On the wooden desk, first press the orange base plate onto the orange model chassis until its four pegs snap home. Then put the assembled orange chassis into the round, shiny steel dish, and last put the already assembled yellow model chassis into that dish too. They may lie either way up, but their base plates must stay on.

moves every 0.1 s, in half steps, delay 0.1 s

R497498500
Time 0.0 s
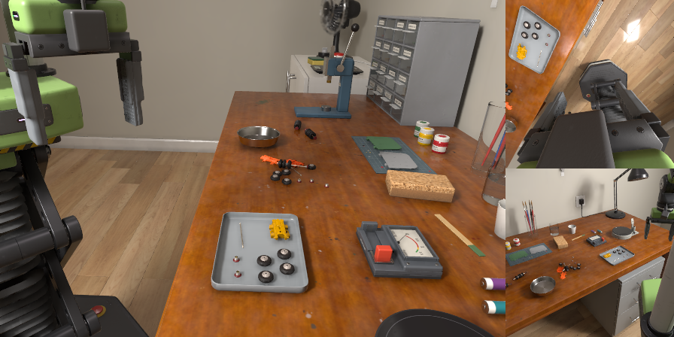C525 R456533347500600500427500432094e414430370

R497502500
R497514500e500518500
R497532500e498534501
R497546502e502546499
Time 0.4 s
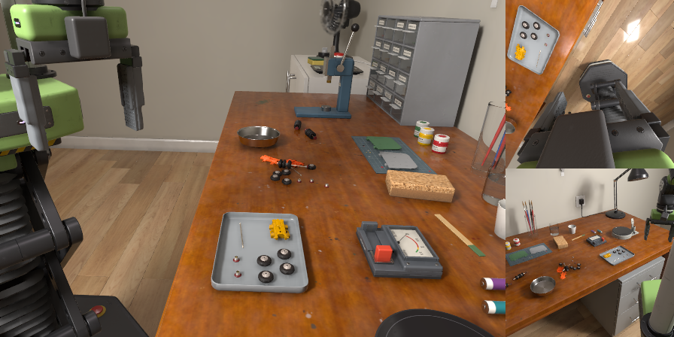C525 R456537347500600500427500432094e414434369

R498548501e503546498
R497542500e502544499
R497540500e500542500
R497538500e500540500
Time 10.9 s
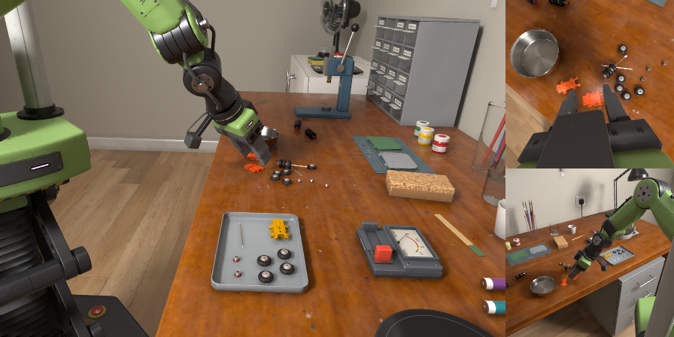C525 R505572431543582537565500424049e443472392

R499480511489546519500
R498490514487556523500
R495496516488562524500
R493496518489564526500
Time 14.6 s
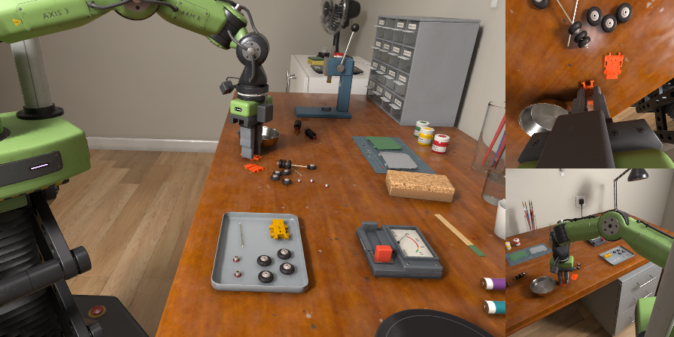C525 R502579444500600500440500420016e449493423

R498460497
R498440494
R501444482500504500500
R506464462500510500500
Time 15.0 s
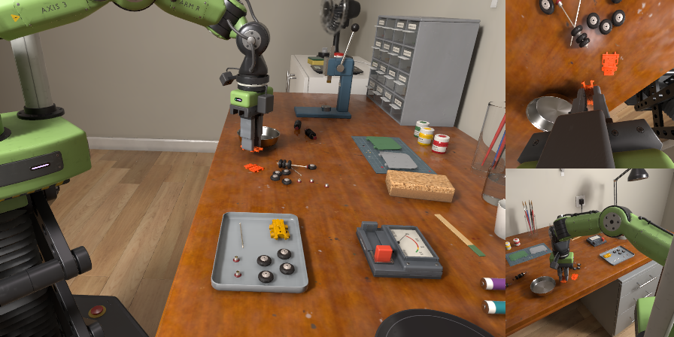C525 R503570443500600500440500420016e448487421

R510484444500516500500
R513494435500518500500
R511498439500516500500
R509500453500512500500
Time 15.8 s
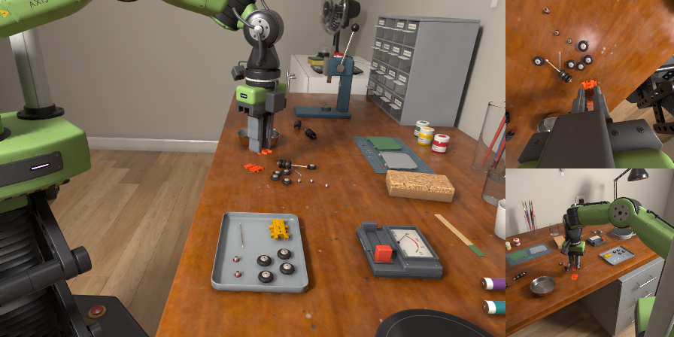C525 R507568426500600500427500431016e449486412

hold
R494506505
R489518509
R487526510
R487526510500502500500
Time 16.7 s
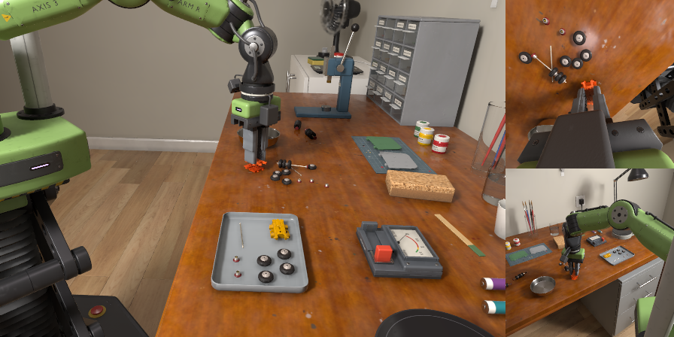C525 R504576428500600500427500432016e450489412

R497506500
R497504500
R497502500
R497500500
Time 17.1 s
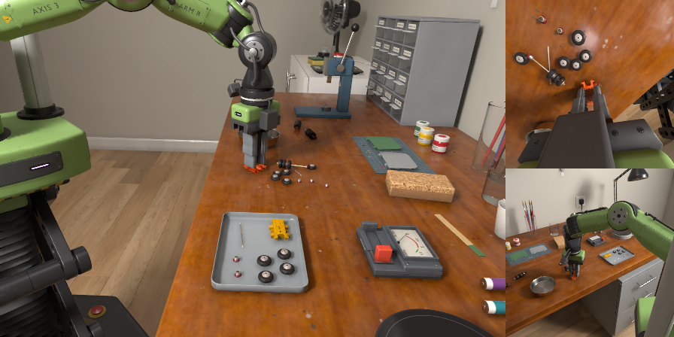C525 R504578428500600500427500432016e451490411

R497500500500496500500
R497500500500492500500
R498500501500490500500
R498500501499490498500
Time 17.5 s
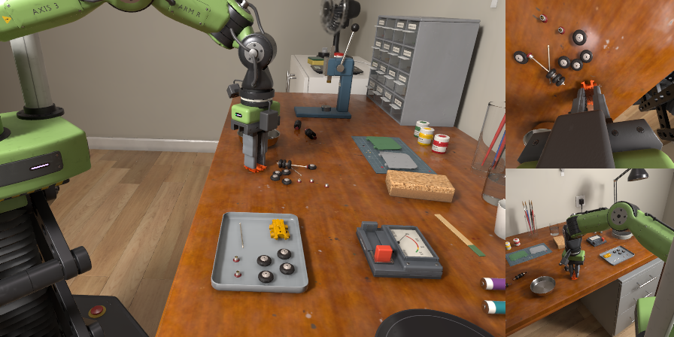C525 R504578428500600500429500429016e451490412

R496500501499490498500
R496500501500492500500
R497500500500498500500
R497500500500504500500
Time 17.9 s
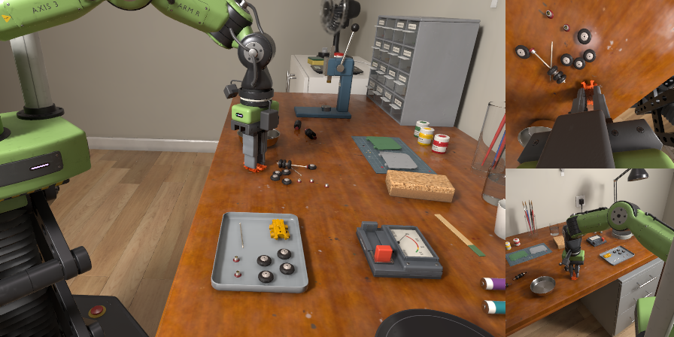C525 R504578428500600500434500425016e451489412

R497500500500508500500
R497500500500510500500
R497500500500510500500
R497500500500510500500
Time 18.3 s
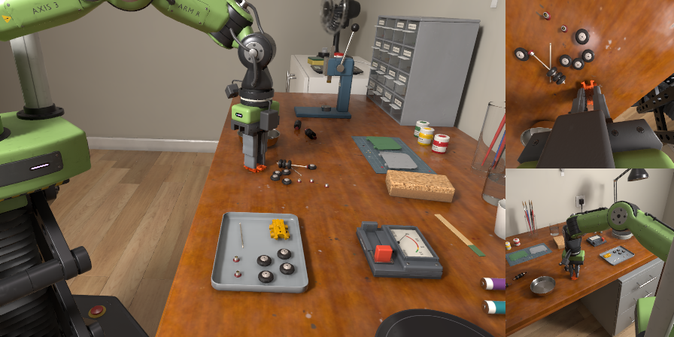C525 R504578428500600500430500428016e451490412

R497500500500510500500
R497500500500510500500
R497498500500510500500
R497498500500510500500
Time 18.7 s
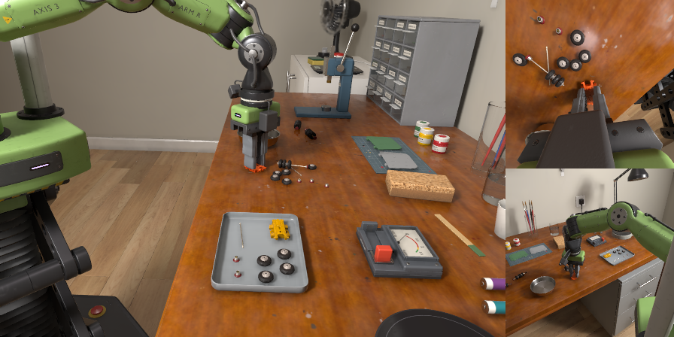C525 R504578428500600500425500434016e451490412

R497498500500510500500
R497498500500508500500
R497498500500500500500
R497498500500494500500
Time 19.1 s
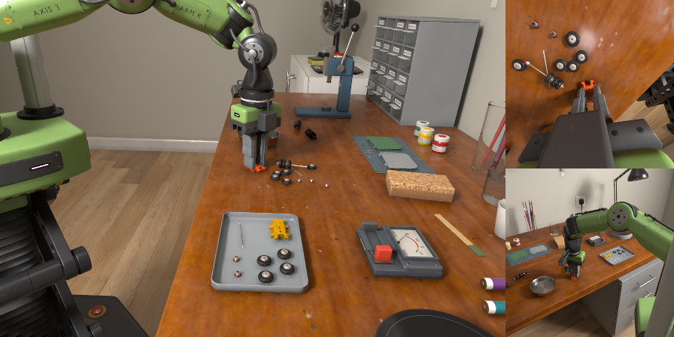C525 R504578428500600500421500439016e451490412

R497498500500492500500
R498498501500490500500
R498498501499490498500
R497500500499492498500
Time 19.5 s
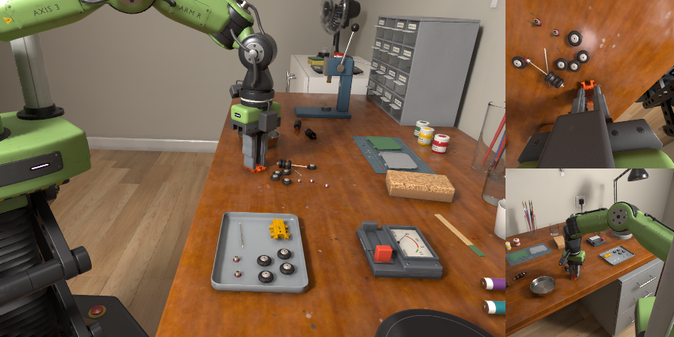C525 R504578428500600500425499434016e451490412

R497502500502494499500
R497504500
R497504500500500500500
R497506500
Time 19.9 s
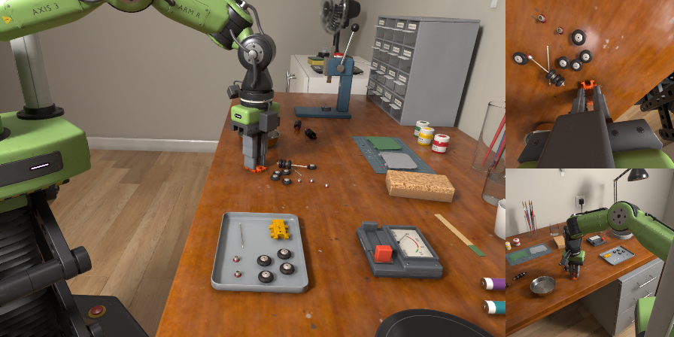C525 R504579428500600500427500431016e451490411

hold
hold
R497486500
R497462502
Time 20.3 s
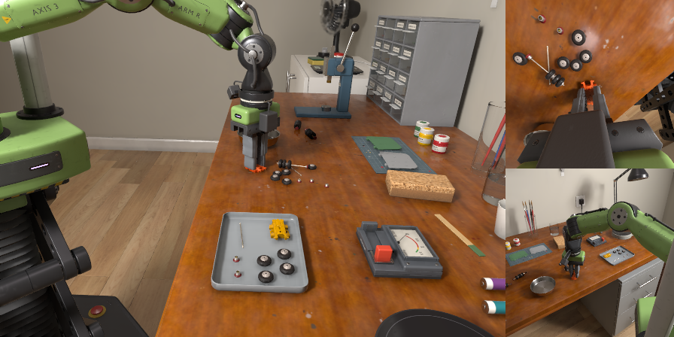C525 R504578428500600500427500432016e451490412

R498434507500494500500
R495422514500486500500
R494438532499468498500
R496462551499450498500
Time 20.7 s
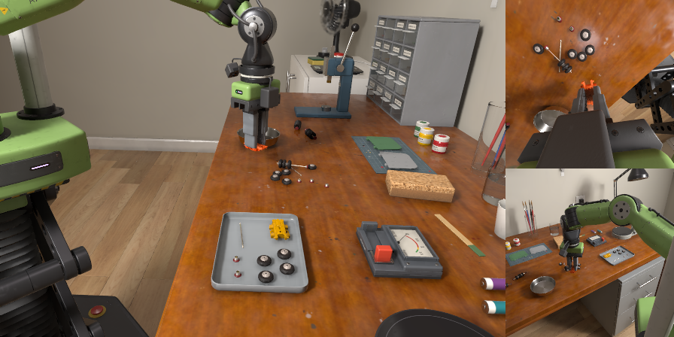C525 R504564432501600500436500423016e447482415

R495482566499438498500
R495494572499430498500
R494498575498426497500
R496498576499426496500
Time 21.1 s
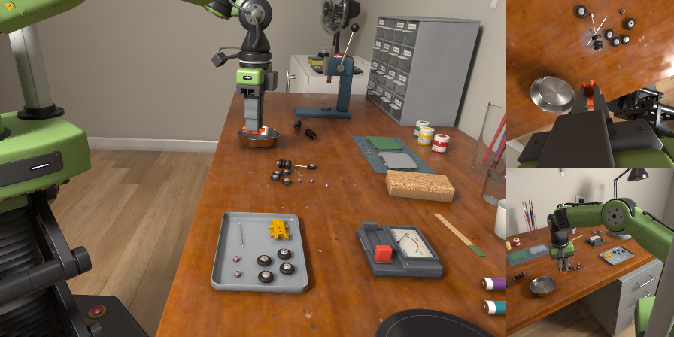C525 R504562445502600499475500403016e446483423

R496496576502426496500
R494498575500428497500
R495500569500434497500
R496502561500442497500
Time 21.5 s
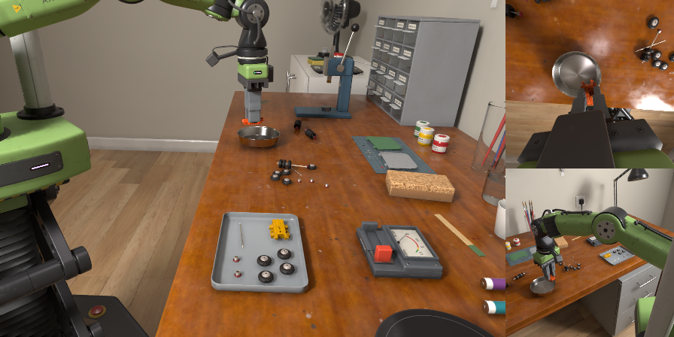C525 R503563463504600501535499406016e443490435

R496508541502458499500
R495512524502476499500
R496508511502490499500
R497502502
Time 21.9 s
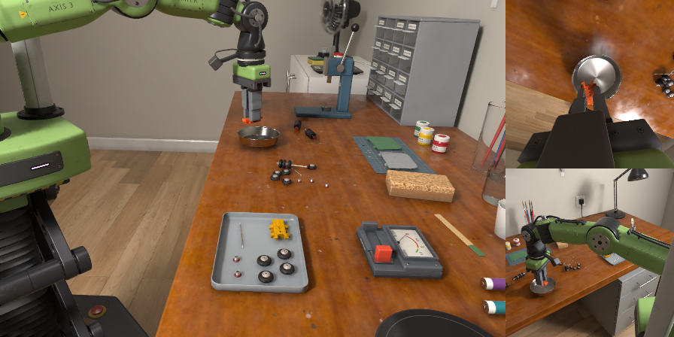C525 R503565470504600502555500416016e443495437

hold
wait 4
R498496497
hold
hold
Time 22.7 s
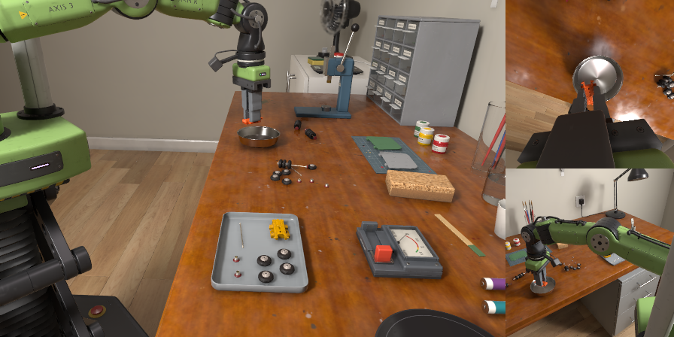C525 R503565469505600502554500416016e443495438

hold
R496516498
R497534500
R499542498
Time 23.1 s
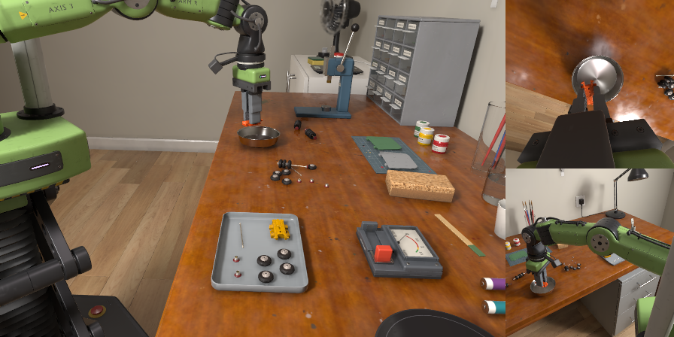C525 R503568469504600502554500416016e444495438

R499538498
R497528500
R497514500500500500510
R497504500500500500506
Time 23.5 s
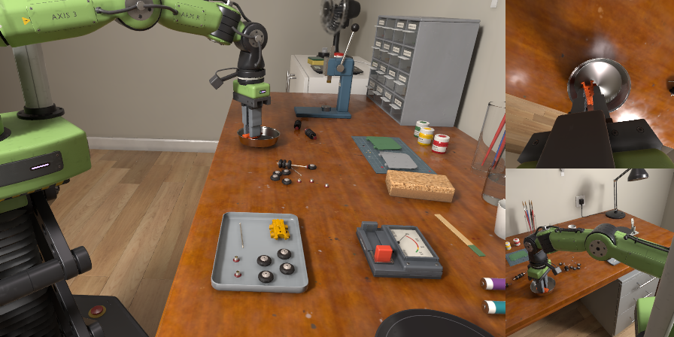C525 R503575469504600502554500416016e445501438

hold
hold
hold
hold
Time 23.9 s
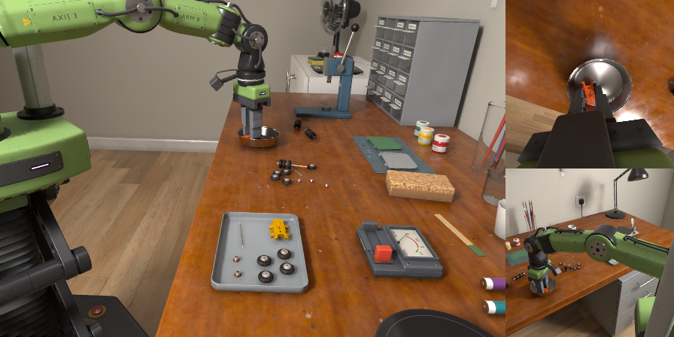C525 R503576469504600502554500416022e445501438

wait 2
R496478498
R498456497
R498442484500496500500
R498440468500490500500
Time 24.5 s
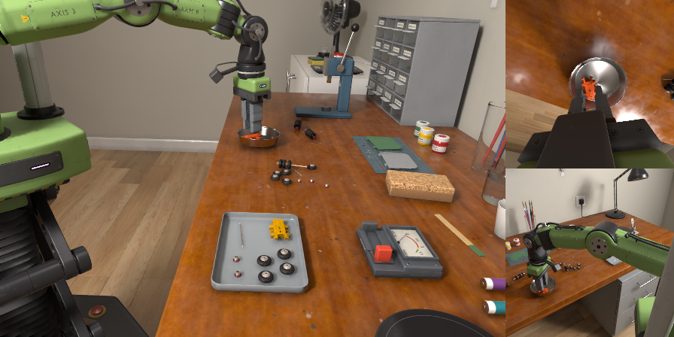C525 R503570469504600502555500416022e444498438

R502456440500482500500
R507476414500476500503
R508490398500472503500
R508494396500470503500
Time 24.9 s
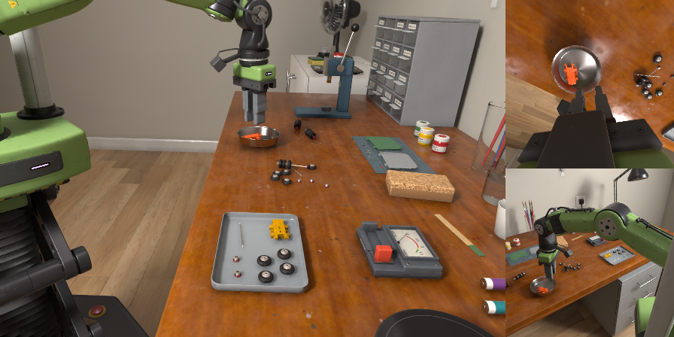C525 R505562454504600503566500425022e444486430

R507498397498470501500
R507498397498470501503
R507496397498470501500
R509496397498470501500
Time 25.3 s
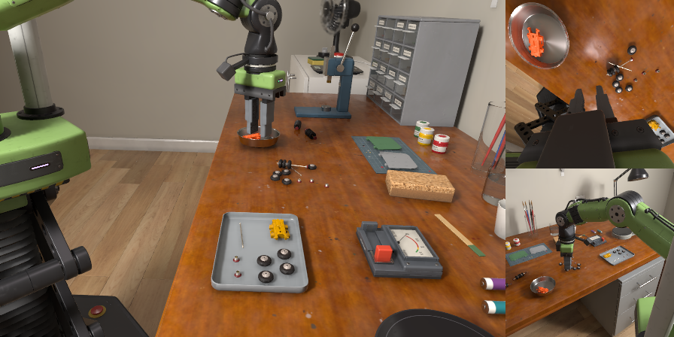C525 R507562429502600503583500445025e446480415

R509496397498470501500
R508498396498470501500
R507498397497470500500
R507498397497470500500
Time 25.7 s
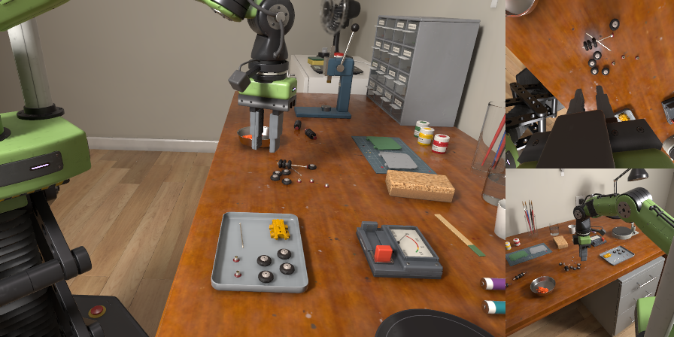C525 R509562406501600502594500465025e448481403

R508496398500470500500
R508498396500470500500
R508498396497470500500
R509498400497472500500
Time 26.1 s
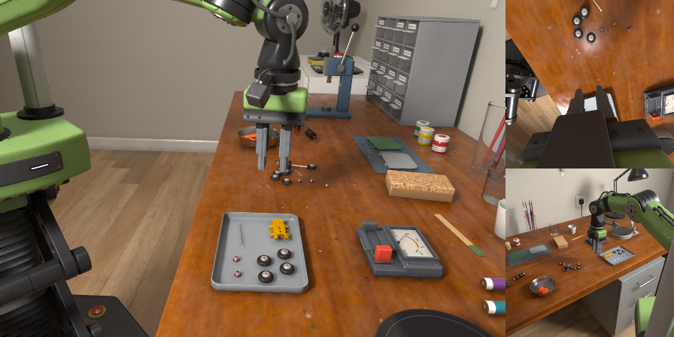C525 R511562384500600501599500488025e450487390

R506502410499474498500e507546440
R504510424500478500500e504548449
R502520453500486500500e503542468
R500526480499494498500
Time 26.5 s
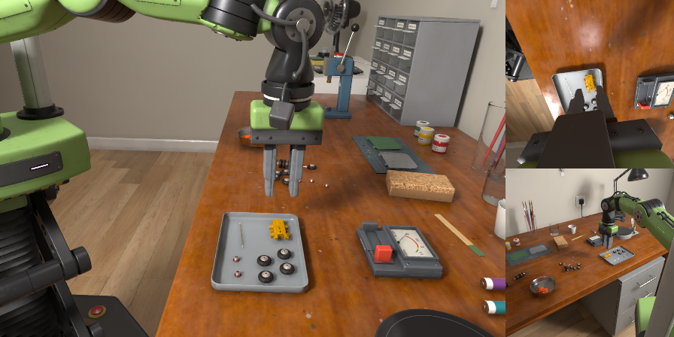C525 R513564368500600501600500503025e451494380

R499516496
R497502500
R497498500
hold
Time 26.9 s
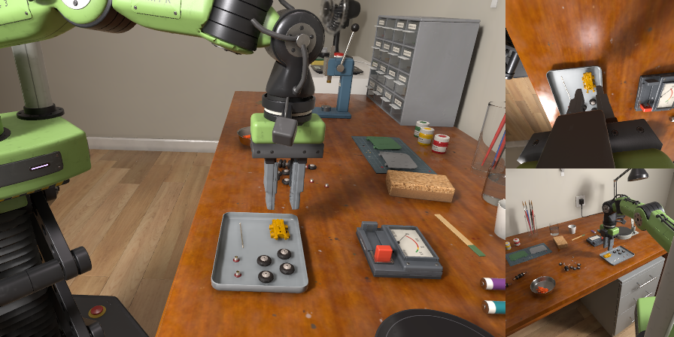C525 R513567367500600500600500505025e451497379

R497500500
R496516501500502500500
R494532502
R495542504500502500500
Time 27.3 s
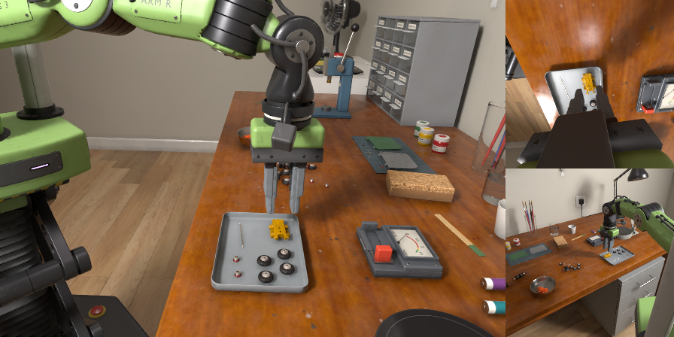C525 R513570367500600500600500504025e451498379

R497540502500502500500
R496530501
R497514500
R497504500
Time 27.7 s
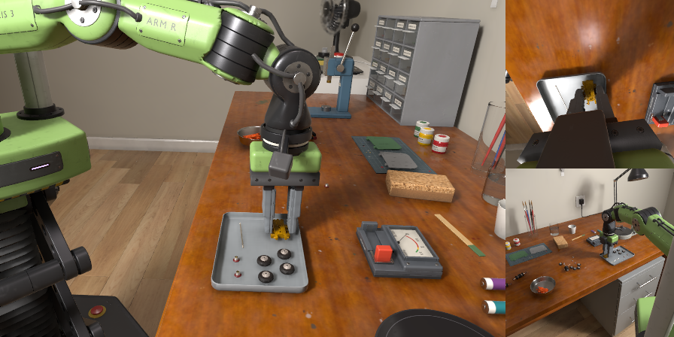C525 R513578367500600500600500503025e452502379

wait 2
R497500500500500500475
R497498500
hold
R497494500
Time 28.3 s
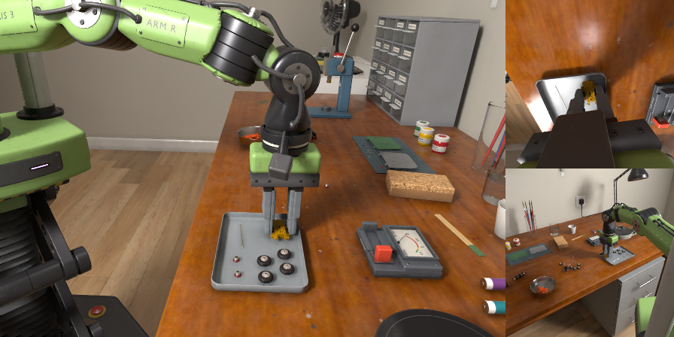C525 R513578367500600500600500503025e452503379

R496478501
R497456502
R496436511500504500500
R495428526500508500500
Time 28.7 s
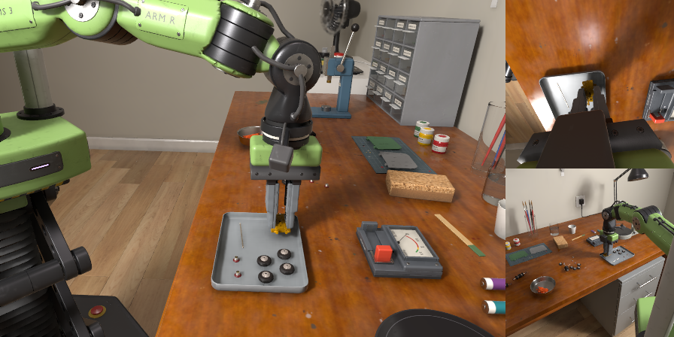C525 R513572367500600500600500503016e451498380

R494442555500516500500
R492466582502524499500
R491484597502530499500
R491492603503532500500
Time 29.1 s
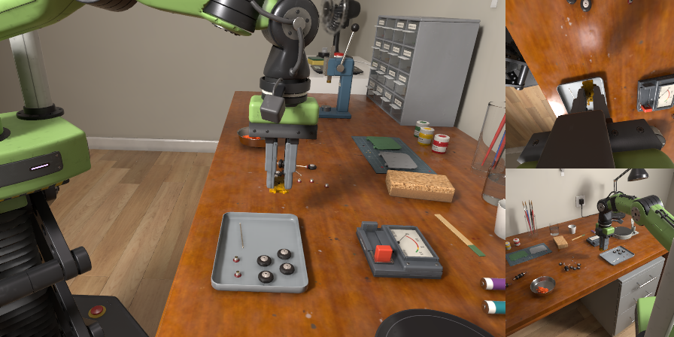C525 R512563378500600500600500491016e450489387

R490496606503532500500
R489498607502532499500
R490498606502532499500
R491498607500534500500
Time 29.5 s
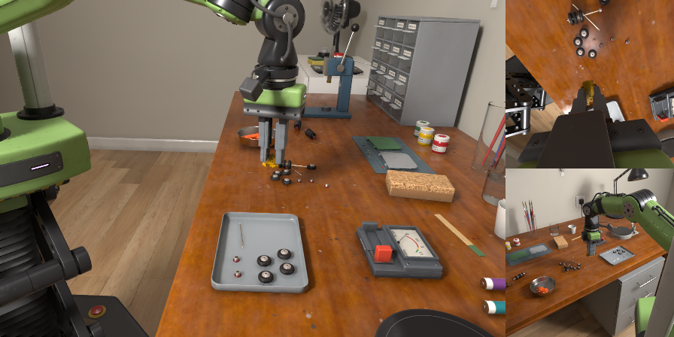C525 R511562401501600502594500467016e449483400

R491496607502534499500
R491496607502532499500
R492496604502532499500
R490498606502532499500
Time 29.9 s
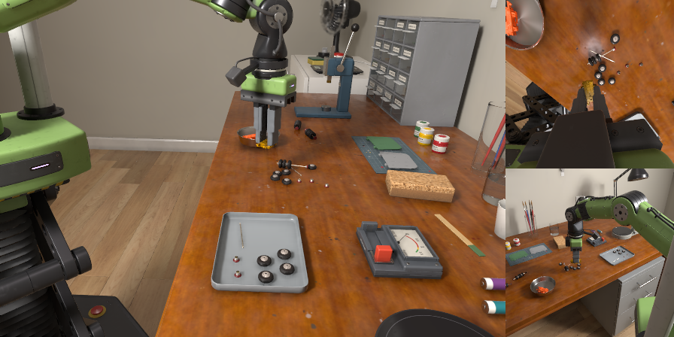C525 R510562424502600502583500445016e448482412

R490498606502532499500
R492498604502532499500
R493500599502530499500
R492502589500526497500
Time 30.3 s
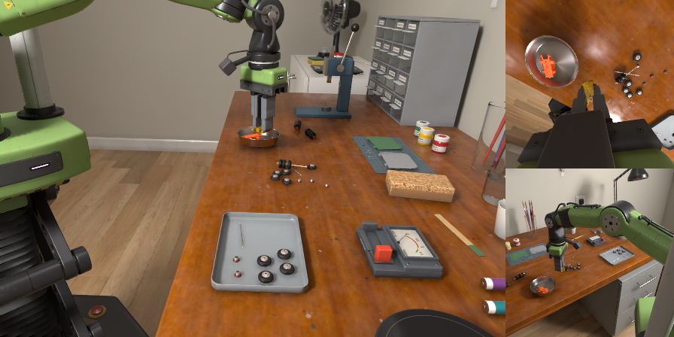C525 R509562447503600503567500426016e447488424

R493508563500520497500
R494514535502512499500
R497510512
hold
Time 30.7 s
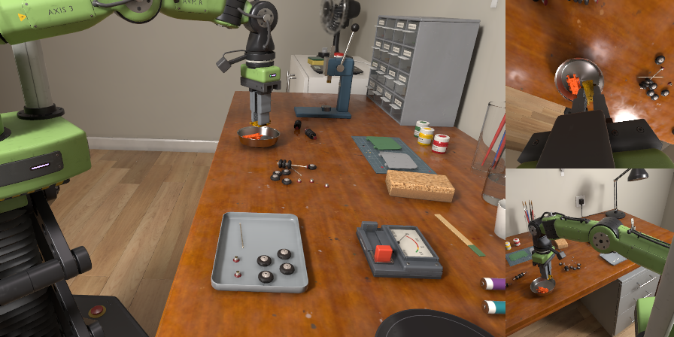C525 R508565462504600503555500416016e446498434

hold
hold
R496514498500502500500
R496532498
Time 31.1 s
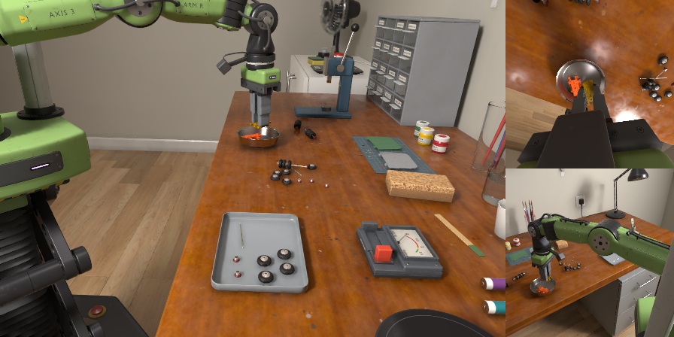C525 R508566462504600503554500416016e446499434

R496540498
R497538500500502497500
R497526500
R496514501500500500510
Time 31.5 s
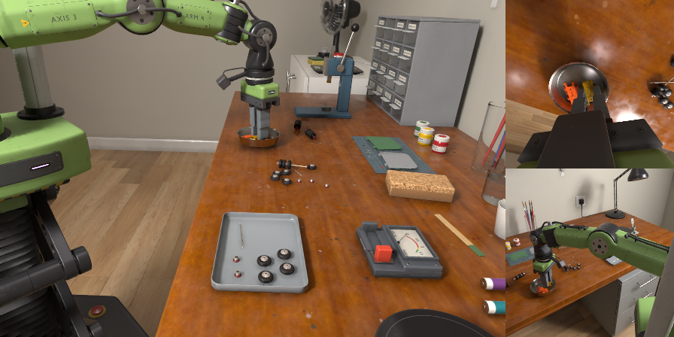C525 R508574462505600503553500415016e447501434

R496504498500500500506
hold
hold
hold
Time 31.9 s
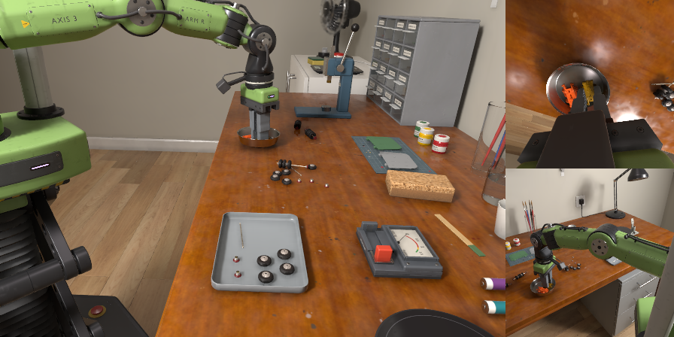C525 R508576462505600503553500415022e447502434

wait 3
R496482501
R496462501500500500540
R496440498500500500540
R495426496500500500540
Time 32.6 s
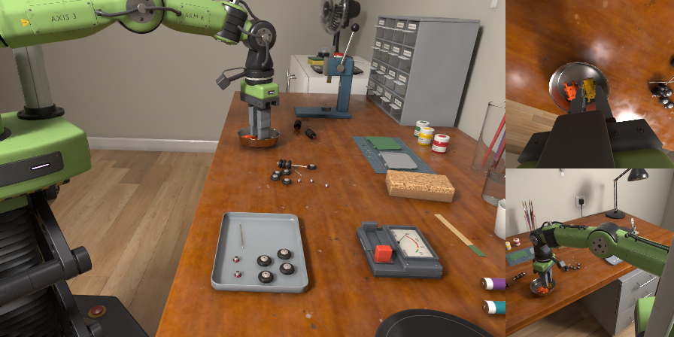C525 R508572462505600503553500415022e447500434

R495418496500500500540
R493422498500500500540
R492438496500500500540
R492458496500500500528
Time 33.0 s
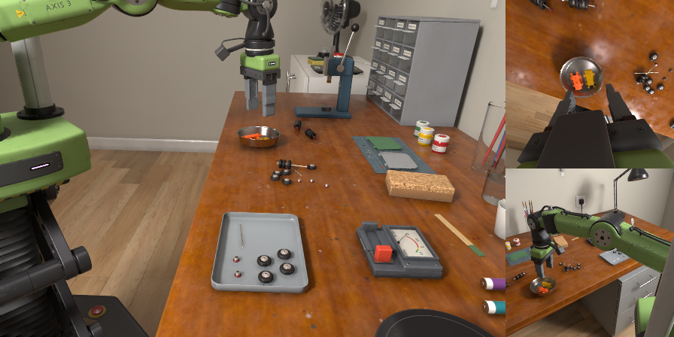C525 R508556461505600503553500415067e445493433

R493478498
hold
hold
hold
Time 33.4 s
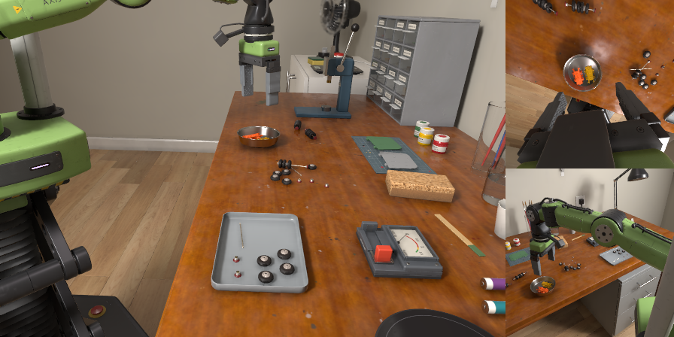C525 R507551461505600503553500415094e444490433

hold
hold
hold
hold
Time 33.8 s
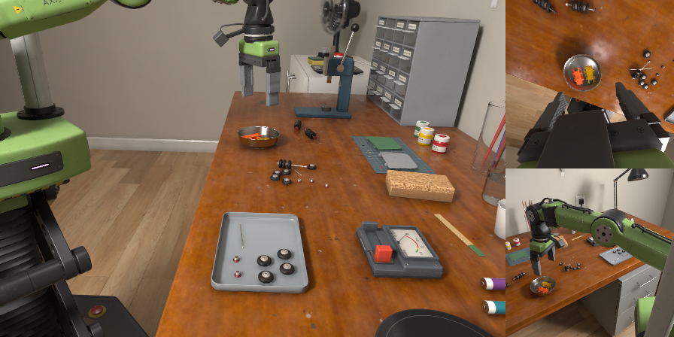C525 R507551461505600503553500415094e444491433

hold
hold
hold
hold
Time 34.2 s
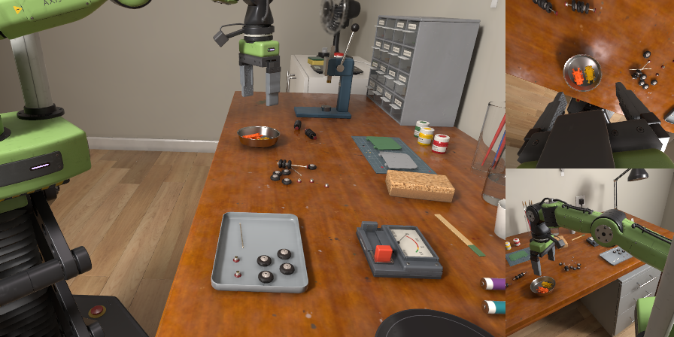C525 R507551461505600503553500415094e444491433

done
